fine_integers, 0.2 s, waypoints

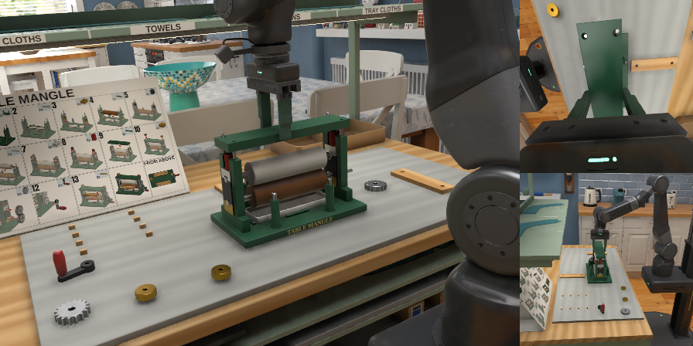R 509 45 973, 0 0 -100, 100 0 0, 58. Base. Camera -240 480 1184, 84 -44 -32, -49 -87 -7
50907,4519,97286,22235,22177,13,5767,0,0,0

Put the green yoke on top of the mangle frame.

50950,4489,96978,22199,22173,-36,4763,4,-22,2
